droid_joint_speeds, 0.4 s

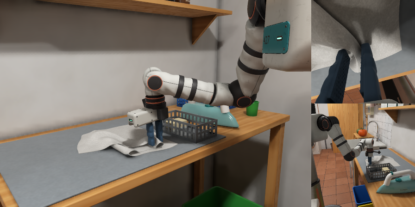R joints 0 29 106 27 -108 -127, 352 -342 26, -6 -6 -100, -71 -70 8, 24. Torso joints 868. Camera 293 469 317, 8 -98 -20, -100 -8 -1

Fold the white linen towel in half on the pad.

[-0.08, 0.25, 0.19, 0.28, -0.04, 0.17, 0.74, 0.000]
